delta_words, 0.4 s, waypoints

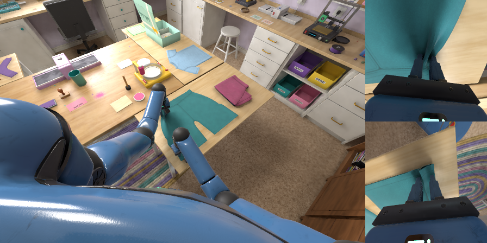R -9 810 295, -1 100 0, -85 0 -52, 21. L -130 810 573, 0 100 0, -94 0 -33, 21. Base. Head 18 58. Camera 825, 0 85 53, 100 0 0

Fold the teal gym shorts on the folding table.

R right 5 down 3 away 2 tipaway 0 close 9 L right 5 down 3 away 2 tipaway 0 close 8 B500500500
